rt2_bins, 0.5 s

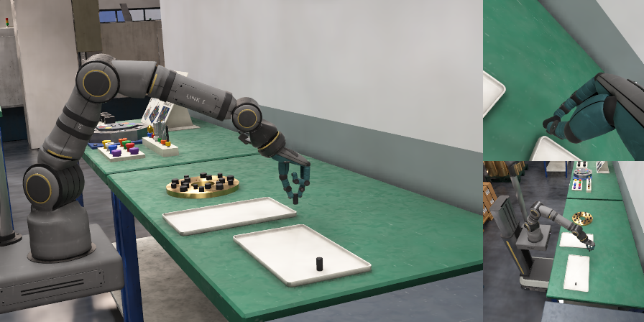R 559 -181 79, 0 0 -100, 99 -16 0, 1, tips 13 29 105, 13 48 106, 6 37 56. Base. Camera -62 -1412 441, 37 91 -20, 92 -38 -5

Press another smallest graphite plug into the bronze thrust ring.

0 142 224 130 127 127 152 253 128 128 128 128 128 128 128 128 128 128 128 128
